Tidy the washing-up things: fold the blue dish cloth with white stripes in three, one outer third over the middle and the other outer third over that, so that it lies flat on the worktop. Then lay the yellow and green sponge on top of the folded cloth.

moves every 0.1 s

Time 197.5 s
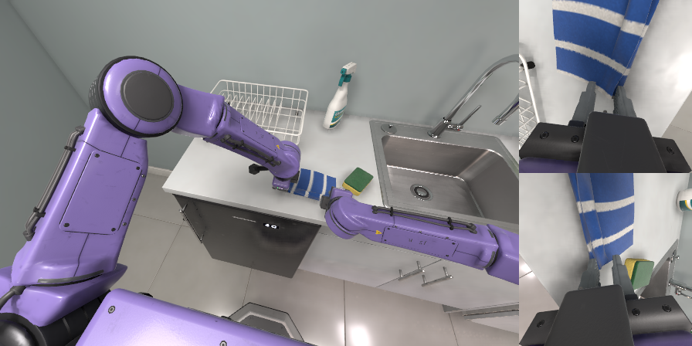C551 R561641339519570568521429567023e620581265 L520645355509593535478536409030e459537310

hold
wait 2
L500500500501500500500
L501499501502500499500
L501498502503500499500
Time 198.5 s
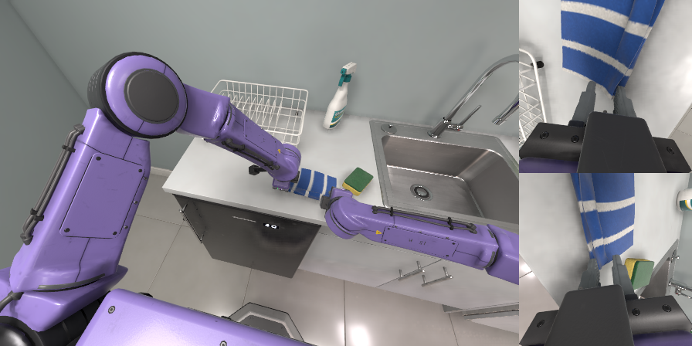C551 R561641339519570568521429567023e620581265 L521644357511590542479544412030e462535308

L501494503507500498500
L502495503506501499500e508493493
L502495503505500499500
L501497504503500499500
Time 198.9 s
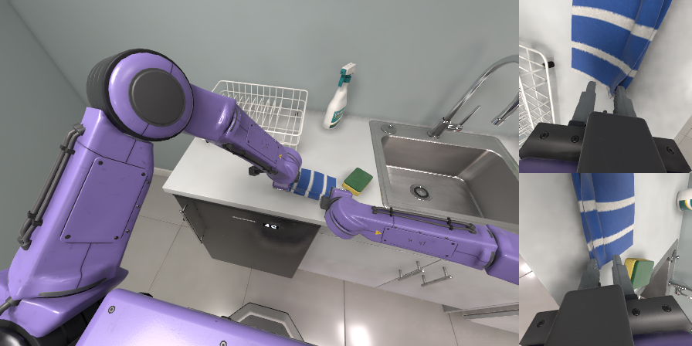C551 R561641339519570569521429567023e620581265 L521642358512587548479549416030e465532305

L500497504502500499500
L500497504
L501497503501500500500
hold
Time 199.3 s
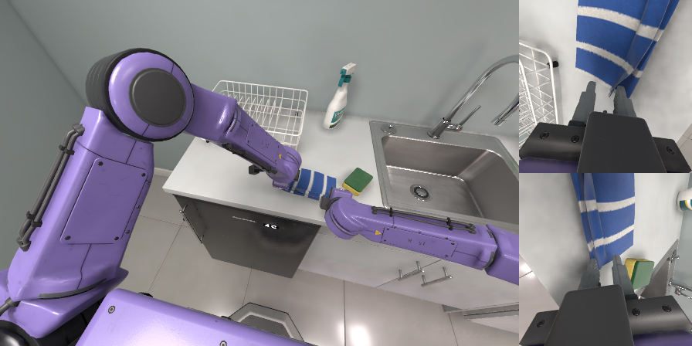C551 R561641339519570568521429567023e620581265 L522641359513586550480551417030e466532305

hold
hold
L500502501499500500497
L500504501497500500493
